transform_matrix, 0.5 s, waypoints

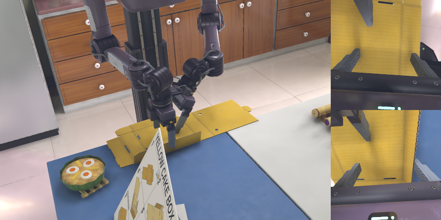R 418 -137 806, -5 -1 -100, 100 4 -5, 110. L 321 -77 781, -4 -50 -86, -100 0 5, 109. Base. Camera 1396 -458 1534, -81 28 -53, 38 92 -9
right matrix: -0.044 0.998 -0.054 0.418 0.999 0.043 -0.006 -0.137 -0.004 -0.054 -0.999 0.806; gripper: 0.110
left matrix: 0.029 -0.999 -0.041 0.321 -0.864 -0.004 -0.504 -0.077 0.503 0.050 -0.863 0.781; gripper: 0.109
base: 0.000 0.000 0.000

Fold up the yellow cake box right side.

right matrix: -0.044 0.999 -0.005 0.402 0.999 0.044 -0.009 -0.138 -0.009 -0.006 -1.000 0.804
left matrix: 0.040 -0.997 -0.059 0.321 -0.866 -0.005 -0.500 -0.077 0.499 0.071 -0.864 0.775; gripper: 0.110
